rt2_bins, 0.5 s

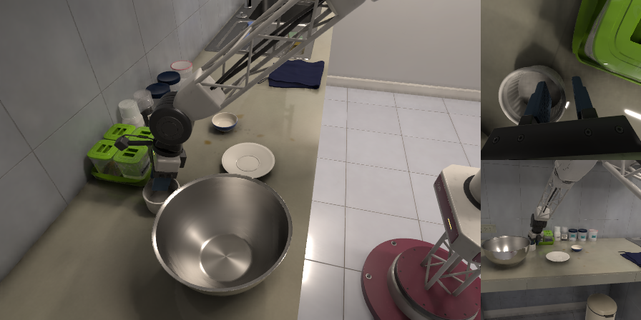R 986 347 41, 31 19 -93, 53 -85 0, 34. Camera 638 800 592, 21 -71 -68, -97 -26 -2

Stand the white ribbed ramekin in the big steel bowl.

0 128 128 127 128 128 128 255
